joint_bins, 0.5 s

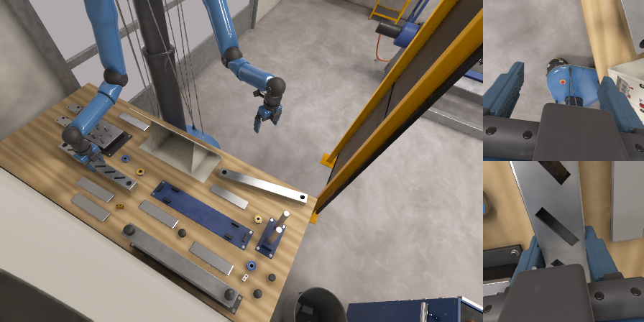R joints 53 5 78 0 -84 -82, 313 -518 854, 0 0 -100, 50 -87 0, 50. L joints 2 33 76 0 -109 -2, 622 231 1069, 0 0 -100, 0 -100 0, 94. Torso joints 843. Base. Camera 1144 -305 1884, -42 34 -84, 52 85 9

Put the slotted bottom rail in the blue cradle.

130 128 134 128 122 126 95 128 128 129 128 128 128 255 128 128 128 128
